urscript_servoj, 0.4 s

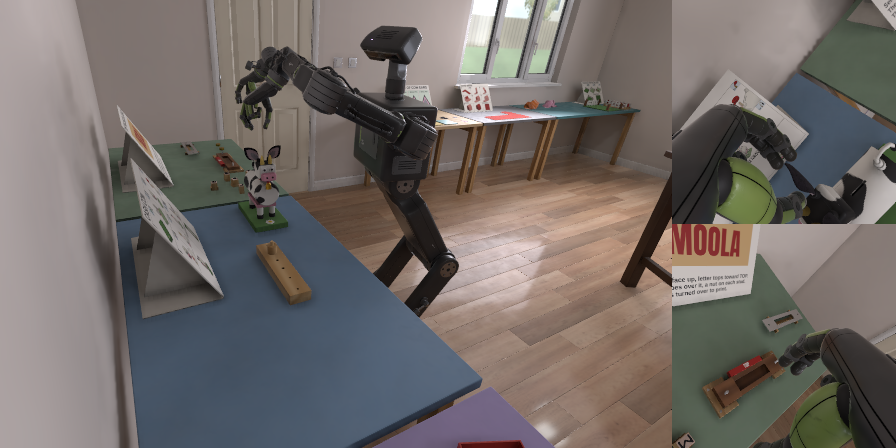R joints 142 79 -120 103 -116 94 -114, 448 -516 331, 6 -7 -100, 64 -76 9, 76, tips 15 1 124, 24 92 125, 6 92 125, -10 41 66, -22 39 60. L joints 114 7 -85 91 80 -91 78, 460 -79 341, -3 2 -100, -99 11 4, 29, tips 15 -25 124, 24 -68 125, 6 -69 125, -10 -40 65, -21 -39 59. Torso joints 455. Base. Camera 617 1206 650, -29 -84 -46, -95 30 6
servoj([2.4767, 1.3713, -2.0883, 1.8059, -2.0266, 1.6361, -1.9850]) # right
rq_move(53) # right
set_thumb([0.015, 0.001, 0.124]) # right
set_index([0.024, 0.092, 0.125]) # right
set_middle([0.006, 0.092, 0.125]) # right
set_ring([-0.010, 0.041, 0.066]) # right
set_little([-0.022, 0.039, 0.060]) # right
servoj([1.9959, 0.1172, -1.4776, 1.5865, 1.3944, -1.5867, 1.3542]) # left
rq_move(178) # left
set_thumb([0.015, -0.025, 0.124]) # left
set_index([0.024, -0.068, 0.125]) # left
set_middle([0.006, -0.069, 0.125]) # left
set_ring([-0.010, -0.040, 0.065]) # left
set_little([-0.021, -0.039, 0.059]) # left
set_torso([0.455])
set_base([0.000, 0.000, 0.0000])

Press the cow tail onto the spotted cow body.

servoj([2.4761, 1.3744, -2.0889, 1.8056, -2.0283, 1.6340, -1.9869]) # right
set_ring([-0.010, 0.041, 0.065]) # right
set_little([-0.021, 0.039, 0.060]) # right
servoj([1.9780, 0.3900, -1.4500, 1.8045, 1.4107, -1.6027, 1.2938]) # left
rq_move(179) # left
set_thumb([0.014, -0.025, 0.124]) # left
set_base([0.000, 0.000, -0.0002])
